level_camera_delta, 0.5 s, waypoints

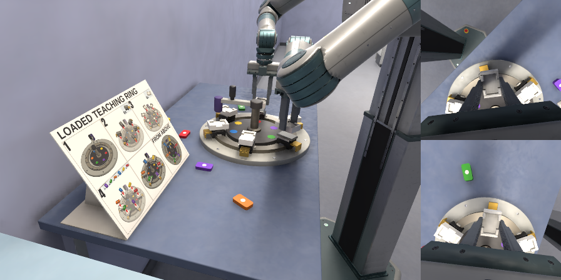R 223 444 1221, 0 100 0, 96 0 -28, 47. L 276 431 950, 0 100 -1, -79 0 -61, 47. Base. Camera 546, 1 46 89, 100 -1 0

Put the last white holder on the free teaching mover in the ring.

R501511497500501500492 L506525517501491500492 B500500500
